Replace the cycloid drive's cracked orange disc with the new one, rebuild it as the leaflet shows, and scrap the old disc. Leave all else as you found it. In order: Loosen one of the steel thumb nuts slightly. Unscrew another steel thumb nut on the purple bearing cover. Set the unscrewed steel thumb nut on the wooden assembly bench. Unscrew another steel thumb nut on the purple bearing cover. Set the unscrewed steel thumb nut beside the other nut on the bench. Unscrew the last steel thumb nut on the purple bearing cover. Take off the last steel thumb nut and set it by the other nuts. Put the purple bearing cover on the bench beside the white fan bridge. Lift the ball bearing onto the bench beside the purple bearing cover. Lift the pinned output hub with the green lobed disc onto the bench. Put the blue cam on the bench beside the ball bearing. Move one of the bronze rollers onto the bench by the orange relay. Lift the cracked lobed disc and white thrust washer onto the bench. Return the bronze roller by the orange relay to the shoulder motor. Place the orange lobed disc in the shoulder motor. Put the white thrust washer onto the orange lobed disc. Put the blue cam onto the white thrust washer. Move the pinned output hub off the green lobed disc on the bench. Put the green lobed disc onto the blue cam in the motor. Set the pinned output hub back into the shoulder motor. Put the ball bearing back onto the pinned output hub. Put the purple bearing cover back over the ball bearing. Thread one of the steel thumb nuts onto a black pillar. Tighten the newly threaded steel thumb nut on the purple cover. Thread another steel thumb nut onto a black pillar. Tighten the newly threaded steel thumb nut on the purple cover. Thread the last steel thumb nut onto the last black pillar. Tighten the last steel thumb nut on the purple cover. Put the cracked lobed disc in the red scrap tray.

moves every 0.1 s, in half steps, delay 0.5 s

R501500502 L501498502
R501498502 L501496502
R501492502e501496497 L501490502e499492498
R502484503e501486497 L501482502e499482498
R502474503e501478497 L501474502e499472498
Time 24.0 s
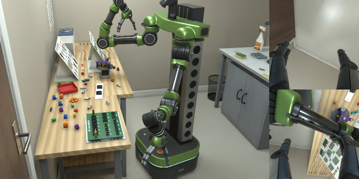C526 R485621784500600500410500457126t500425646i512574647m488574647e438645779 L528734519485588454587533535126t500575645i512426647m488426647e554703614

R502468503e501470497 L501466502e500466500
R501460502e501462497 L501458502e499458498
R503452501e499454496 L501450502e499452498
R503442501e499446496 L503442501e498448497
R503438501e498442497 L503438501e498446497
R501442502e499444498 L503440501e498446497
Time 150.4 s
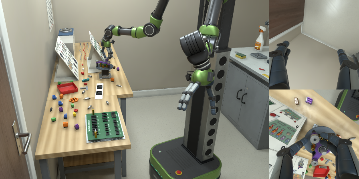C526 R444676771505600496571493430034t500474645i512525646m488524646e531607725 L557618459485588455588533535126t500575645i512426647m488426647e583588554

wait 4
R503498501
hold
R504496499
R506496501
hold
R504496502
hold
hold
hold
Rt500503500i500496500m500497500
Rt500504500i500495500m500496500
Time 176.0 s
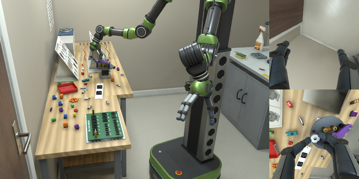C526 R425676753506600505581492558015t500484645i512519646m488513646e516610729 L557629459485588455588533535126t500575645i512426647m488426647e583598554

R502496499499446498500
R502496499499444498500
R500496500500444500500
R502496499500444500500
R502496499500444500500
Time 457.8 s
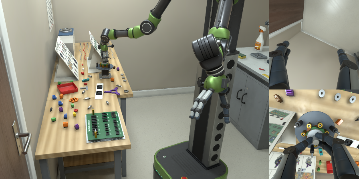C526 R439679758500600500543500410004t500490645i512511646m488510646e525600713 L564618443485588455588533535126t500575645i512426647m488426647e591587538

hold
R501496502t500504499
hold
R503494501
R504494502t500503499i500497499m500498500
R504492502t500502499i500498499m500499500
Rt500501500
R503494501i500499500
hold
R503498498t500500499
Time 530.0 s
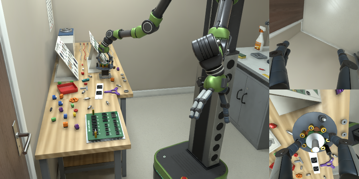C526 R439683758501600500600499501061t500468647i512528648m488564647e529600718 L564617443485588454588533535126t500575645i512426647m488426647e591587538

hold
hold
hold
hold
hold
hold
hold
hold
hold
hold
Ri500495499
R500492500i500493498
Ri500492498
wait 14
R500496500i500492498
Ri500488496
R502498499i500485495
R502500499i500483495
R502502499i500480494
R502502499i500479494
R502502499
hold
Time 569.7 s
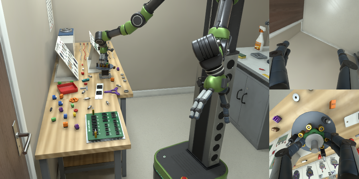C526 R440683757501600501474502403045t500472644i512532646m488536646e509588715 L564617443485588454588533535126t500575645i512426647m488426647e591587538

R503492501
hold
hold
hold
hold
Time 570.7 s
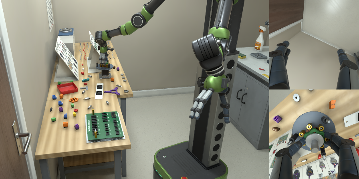C526 R440682757501600501474502403045t500472645i512533647m488536647e510589715 L564617443485588454588533535126t500575645i512426647m488426647e591587538

R503494501
R503492501
R503492501
R503492501
Rt500511497i500492498m500491499
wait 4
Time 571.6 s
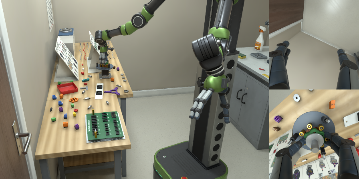C526 R440681757501600501474502403045t500473645i512533647m488536646e510589715 L564618443485588455588533535126t500575645i512426647m488426647e591587538

hold
hold
hold
Rt500510498i500491499m500507500
Rm500508500
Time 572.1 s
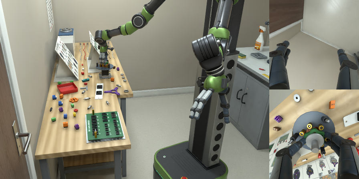C526 R440681757501600501474502403044t500473645i512533646m488536647e510589715 L564618443485588455588533535126t500575645i512426647m488426647e591587538

Rm500508500
Ri500490498m500508500
Rt500508498m500508500
Ri500493499m500508500
hold
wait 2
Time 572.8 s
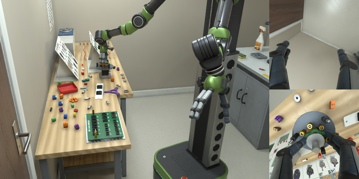C526 R440681757501600501474502403047t500475645i512534647m488543647e510589715 L564617443485588454588533535126t500575645i512426647m488426647e591587538

hold
hold
hold
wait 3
R504500499
R506498501
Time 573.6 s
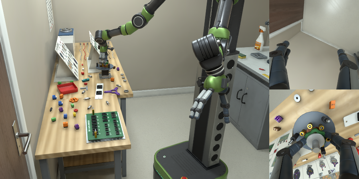C526 R440681757501600501474502403052t500475645i512535647m488552647e510589715 L564617443485588454588533535126t500575645i512426647m488426647e591587538

R505498504
hold
hold
hold
hold
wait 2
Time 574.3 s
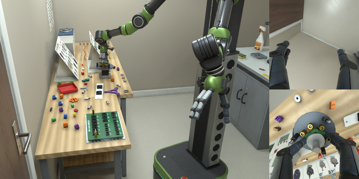C526 R440681757501600501474502403052t500475645i512535647m488552647e511590715 L564618443485588455588533535126t500575645i512426647m488426647e591587538

hold
hold
R504498499
hold
R506498501
R506498501
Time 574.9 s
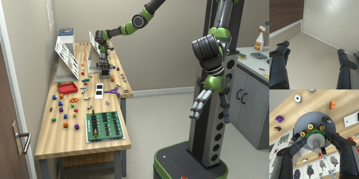C526 R440681757501600501474502403051t500476645i512536647m488552647e511590715 L564618443485588455588533535126t500575645i512426647m488426647e591587538

hold
hold
hold
R503498501
hold
hold
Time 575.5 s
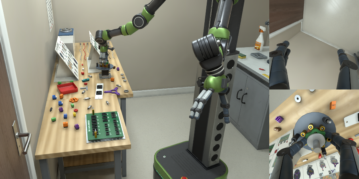C526 R441681757501600501475502403051t500476645i512536647m488552647e511590715 L564618443485588455588533535126t500575645i512426647m488426647e591587538

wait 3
R504496502
R504494502
R504492502
Rm500495500
R503494501
hold
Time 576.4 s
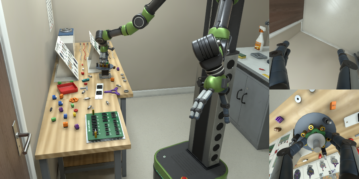C526 R441681757501600501474502403051t500476644i512536647m488552647e512590715 L564618443485588455588533535126t500575645i512426647m488426647e591587538

hold
hold
hold
hold
hold
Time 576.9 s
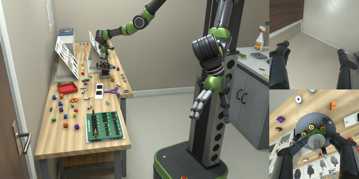C526 R441680758501600501474502403049t500477644i512537647m488549647e512591715 L564618443485588455588533535126t500575645i512426647m488426647e591587538

hold
hold
hold
R500502500
hold
R499502498
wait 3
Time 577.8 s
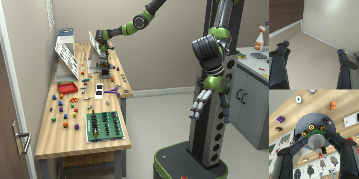C526 R441680758501600501474502403049t500477644i512537647m488548647e512591715 L564618443485588455588533535126t500575645i512426647m488426647e591587538

R503500501
hold
hold
hold
hold
Rm500493500
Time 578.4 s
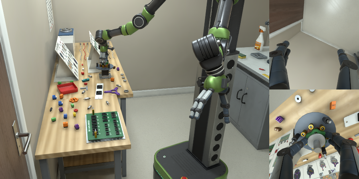C526 R441680757501600501474502403048t500477644i512537647m488548647e511590715 L564618443485588455588533535126t500575645i512426647m488426647e591587538

Rm500492500
Rm500492500
Rm500492500
hold
hold
hold
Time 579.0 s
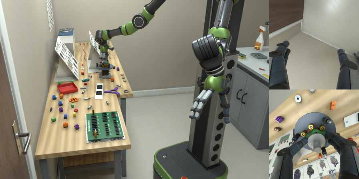C526 R441681757501600501474501403047t500477644i512537647m488544647e511590715 L564618443485588455588533535126t500575645i512426647m488426647e591587538

hold
hold
hold
hold
hold
hold
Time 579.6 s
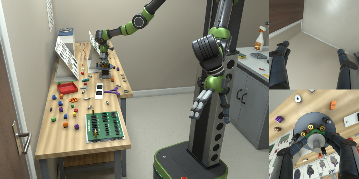C526 R441680757500600501474501403046t500476644i512536647m488542647e511590715 L564618443485588455588533535126t500575645i512426647m488426647e591587538

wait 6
R503498501
R503496501
hold
R503496501
hold
R503496501
hold
hold
hold
hold
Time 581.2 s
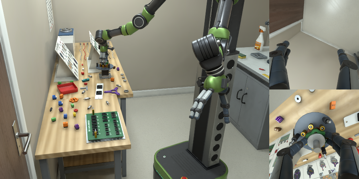C526 R441680757501600501474501403046t500476644i512536647m488541647e512590715 L564618443485588455588533535126t500575645i512426647m488426647e591587538

hold
Rm500497500
Rm500495499
hold
Rm500495499
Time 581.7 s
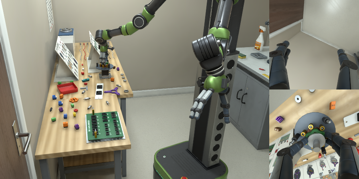C526 R441680757501600501474502403041t500478644i512534647m488539647e512590715 L564618443485588455588533535126t500575645i512426647m488426647e591587538

hold
hold
Rm500495500
hold
hold
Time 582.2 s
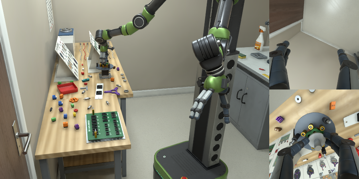C526 R441680757501600501475501403038t500479644i512532647m488536647e512590715 L564618443485588455588533535126t500575645i512426647m488426647e591587538

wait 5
R503498501
R503496501
R503494501
R501492502
R501490502
R501490502
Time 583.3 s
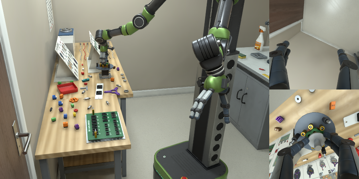C526 R441680757501600501475501403037t500479644i512532647m488535647e512590715 L564618443485588455588533535126t500575645i512426647m488426647e591587538

hold
R501492502
hold
R503496501
hold
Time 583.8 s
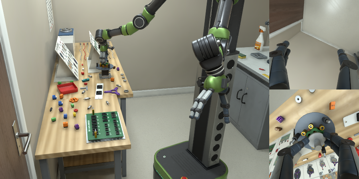C526 R441679757501600501474502403037t500479644i512532647m488535647e512591715 L564618443485588455588533535126t500575645i512426647m488426647e591587538

hold
R503498501
hold
hold
hold
hold
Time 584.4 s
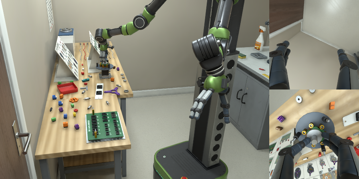C526 R441678757501600501475502403030t500482643i512528646m488531646e513591714 L564618443485588455588533535126t500575645i512426647m488426647e591587538

hold
hold
hold
hold
hold
Rt500488503i500501501m500498500
Rt500480503i500509501m500506500
Rt500478502i500513500m500511500
Ri500511500m500510500
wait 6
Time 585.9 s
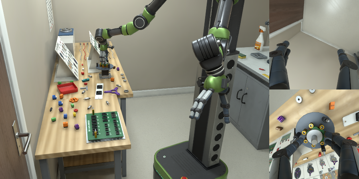C526 R441678757501600501475502403061t500461646i512538647m488539647e513591714 L564618443485588455588533535126t500575645i512426647m488426647e591587538

R502502499
R501504497
R498506494
R498508494
R498508494
R499510496
R501510497
R502510499
R503510501
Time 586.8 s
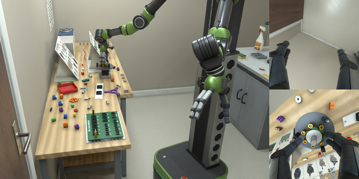C526 R440679757501600501474502403065t500458646i512540647m488540646e512591714 L564618443485588455588533535126t500575645i512426647m488426647e591587538

R503510501
hold
R503502501
hold
hold
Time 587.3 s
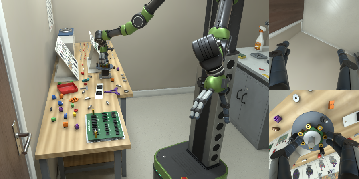C526 R440681756501600501474502403065t500458646i512540647m488540646e510589715 L564618443485588455588533535126t500575645i512426647m488426647e591587538

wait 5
R503500501
hold
R503502501
R503504501
R503504501498500501500
R502504503
R502504503
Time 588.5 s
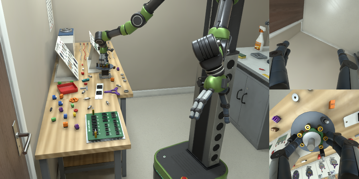C526 R440683756501600501474502403065t500458646i512540647m488541646e509588715 L564618443485588455588533535126t500575645i512426647m488426647e591587538

hold
Rt500499500
hold
hold
Rt500498500
